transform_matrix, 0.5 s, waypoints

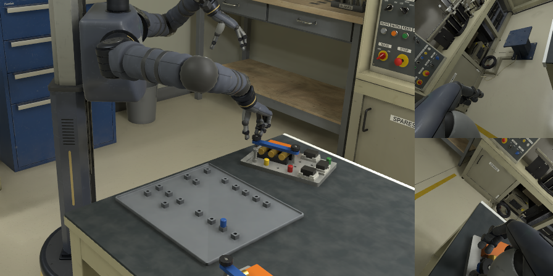R 491 -114 74, -1 -1 -100, 74 67 -1, 37, tips 18 22 124, 24 73 125, 6 73 125, -10 40 66, -22 39 59. L 424 295 254, 0 0 -100, -100 0 0, 96, tips 15 12 123, 21 -106 124, 4 -106 125, -12 -107 122, -28 -104 102. Base. Camera 274 -1794 802, 4 91 -41, 100 -3 3
right matrix: -0.672 0.741 -0.006 0.491 0.741 0.672 -0.007 -0.114 -0.001 -0.009 -1.000 0.074; gripper: 0.037; thumb: 0.018 0.022 0.124; index: 0.024 0.073 0.125; middle: 0.006 0.073 0.125; ring: -0.010 0.040 0.066; little: -0.022 0.039 0.059
left matrix: 0.000 -1.000 -0.002 0.424 -1.000 0.000 -0.003 0.295 0.003 0.002 -1.000 0.254; gripper: 0.096; thumb: 0.015 0.012 0.123; index: 0.021 -0.106 0.124; middle: 0.004 -0.106 0.125; ring: -0.012 -0.107 0.122; little: -0.028 -0.104 0.102
base: 0.000 0.000 0.000

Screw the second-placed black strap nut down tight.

right matrix: -0.671 0.741 -0.006 0.498 0.741 0.671 -0.003 -0.144 0.002 -0.007 -1.000 0.074; thumb: 0.016 0.021 0.124; middle: 0.006 0.071 0.124; little: -0.021 0.039 0.059
left matrix: 0.000 -1.000 0.000 0.423 -1.000 0.000 -0.001 0.293 0.001 0.000 -1.000 0.256
